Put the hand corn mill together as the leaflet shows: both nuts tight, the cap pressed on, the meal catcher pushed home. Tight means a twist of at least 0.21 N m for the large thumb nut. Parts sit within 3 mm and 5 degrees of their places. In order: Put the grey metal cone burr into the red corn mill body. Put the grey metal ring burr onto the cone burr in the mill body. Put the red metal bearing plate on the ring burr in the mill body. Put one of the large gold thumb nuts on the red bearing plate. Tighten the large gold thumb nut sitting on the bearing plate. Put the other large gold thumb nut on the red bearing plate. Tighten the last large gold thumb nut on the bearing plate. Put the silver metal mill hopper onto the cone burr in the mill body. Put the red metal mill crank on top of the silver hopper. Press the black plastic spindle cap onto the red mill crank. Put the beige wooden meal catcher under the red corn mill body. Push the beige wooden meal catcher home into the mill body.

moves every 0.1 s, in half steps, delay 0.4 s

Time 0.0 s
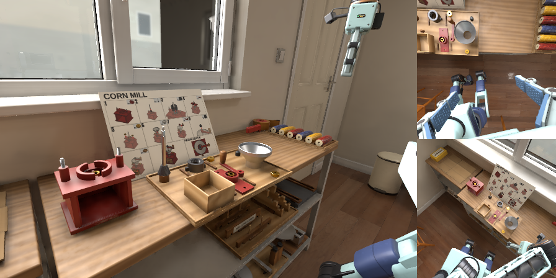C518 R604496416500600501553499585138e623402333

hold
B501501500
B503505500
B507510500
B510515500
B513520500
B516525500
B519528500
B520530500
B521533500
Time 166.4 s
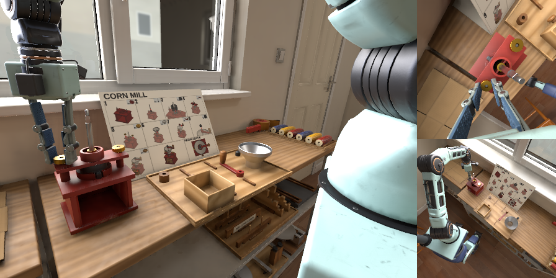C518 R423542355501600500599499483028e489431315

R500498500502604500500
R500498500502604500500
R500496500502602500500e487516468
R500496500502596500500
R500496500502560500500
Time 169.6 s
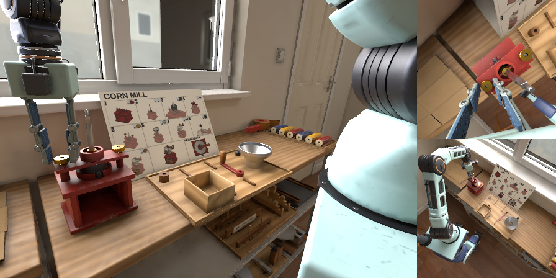C518 R422542355500600502588499547036e492430320

R500500500500396500500
R500500500500398500500
R502500500500398498500
R500500500500396498500
R500500500500398500500
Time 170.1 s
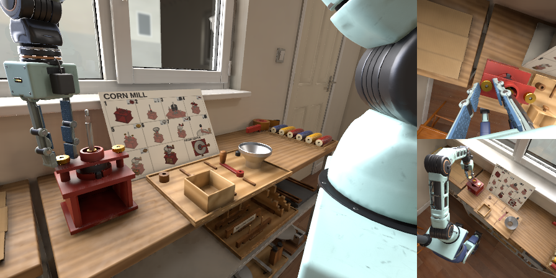C518 R421542355499600501509499600036e494429327

R500500500498396500500
R500498500498396500500
R500500500500396500500
R500500500500396500500
R500500500500398500500e505506519
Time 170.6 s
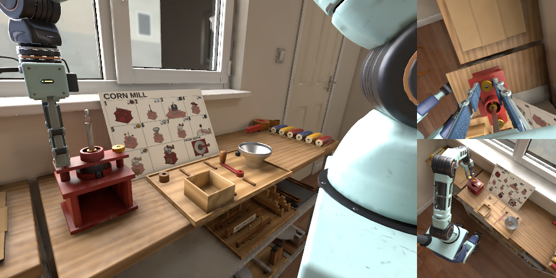C518 R421542354499600501429499570036e496430333

R500500500500396500500
R500500498500396500500
R500500502500396500500
R500500502500406500500
R500500500500442500500
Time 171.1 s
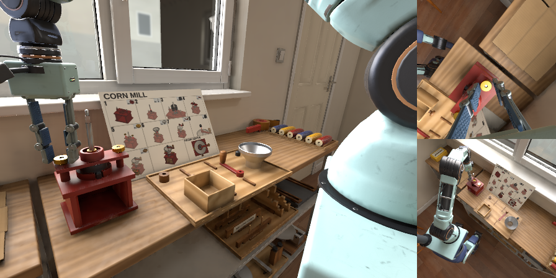C518 R421542353500600500405500469036e499431341

R500500500500480498500
hold
R500500498500500500500
hold
R500500500500500500464
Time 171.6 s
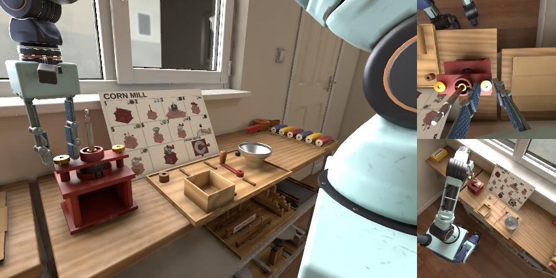C518 R422542354500600500444500417036e501433346

hold
hold
hold
hold
hold
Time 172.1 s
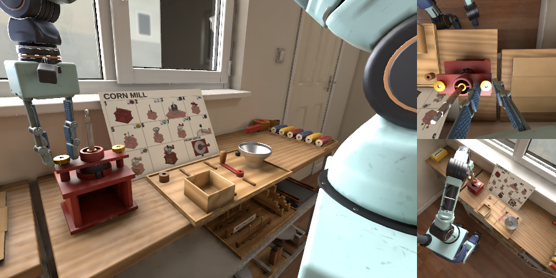C518 R422541354501600500444500417030e500433346

hold
hold
R500500498500544502500
R500502498500588502500
R500502498500606500500
R500502500498606500500
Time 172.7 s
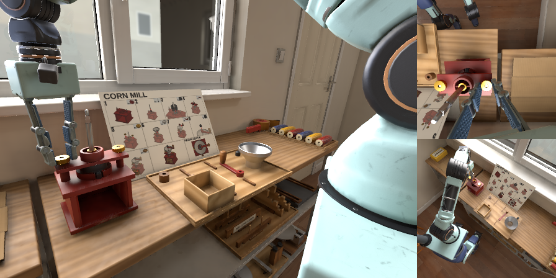C518 R422541354501600500444500417029e500433346

R500502498500604500500
R498502498500604500500
R498502498500606502500
R498502498500604502500
R498502498500604500500
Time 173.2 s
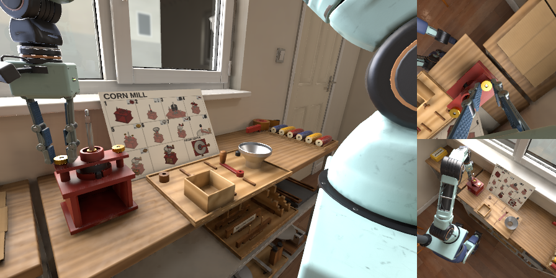C518 R422542354500600500400500495029e498431339

R498502498502604500500
R500502498502604500500
R500502500500606502500
R500502500500604502500
R498502500502598500500
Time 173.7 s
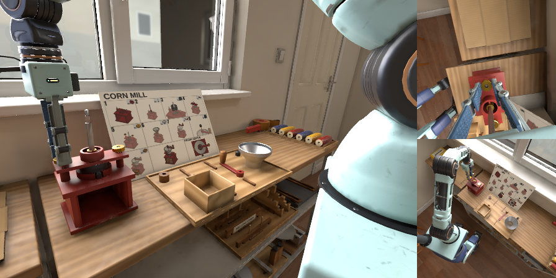C518 R421542355500600500441500581029e496430332

R498500500502562498500
R500500500500522500500
hold
hold
R502500500500544500500
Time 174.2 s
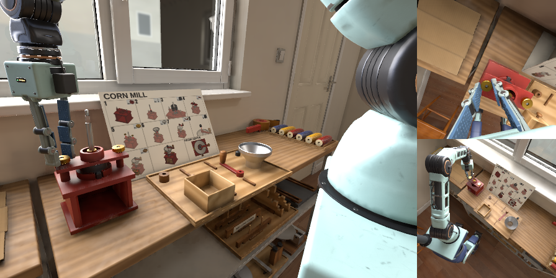C518 R421542355500600501522499598028e494430326

R502500500500588500500
R500500500500604500500
R500500498500598500500
R500500498500562500500
R500500498500524500500
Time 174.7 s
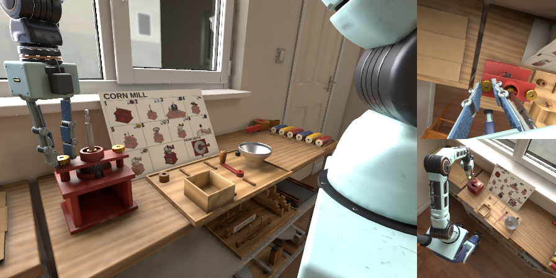C518 R422542355500600501553499585028e493430324

hold
hold
R500500498500540500500
R500500498500580500500
R500500498500594500500e487506470
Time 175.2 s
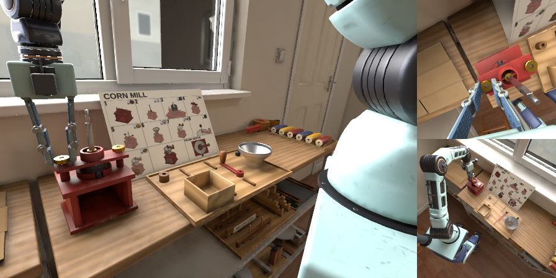C518 R422542355500600501585499552028e492430320

R500500498500594500500
R500500498500594500500
R498500500502588500500
R500500502500554500500
R500500502500520500500
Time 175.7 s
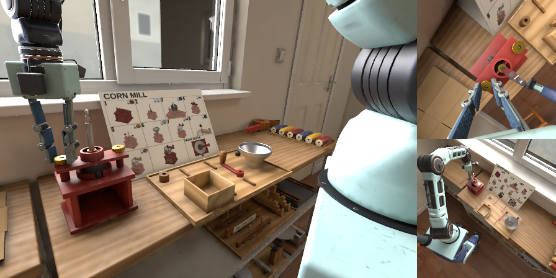C518 R423542355501600501600499500028e490431316

hold
hold
hold
hold
R500500502
